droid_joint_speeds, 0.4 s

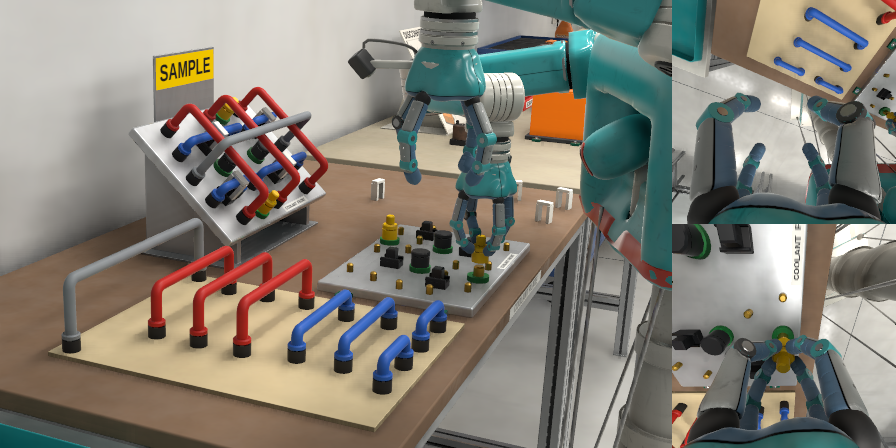R joints 76 28 -70 123 81 -96 -3, 290 -46 64, 0 0 -100, -35 94 0, 17, tips 0 -12 122, 12 0 121, 0 18 123, -19 0 122. L joints 98 80 -73 112 -67 96 10, 399 299 253, 0 -1 -100, 71 -71 0, 70, tips 0 42 123, 41 0 123, 0 -42 123, -41 0 123. Torso joints 436. Base. Camera 520 1317 477, -1 -96 -27, -100 0 3

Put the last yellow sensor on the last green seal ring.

[-0.03, 0.02, -0.02, 0.02, -0.03, 0.02, 0.00, 0.98, 0.000, 0.000, 0.000, 0.003, 0.000, 0.000, 0.000, 0.000, 0.000, 0.000, 0.000, 0.000, 0.00, 0.00, 0.00, 0.00, 0.00, 0.00, 0.00, 0.45, 0.000, 0.000, 0.000, 0.000, 0.000, 0.000, 0.000, 0.000, 0.000, 0.000, 0.000, 0.000, 0.000, 0.000, 0.000, 0.000]
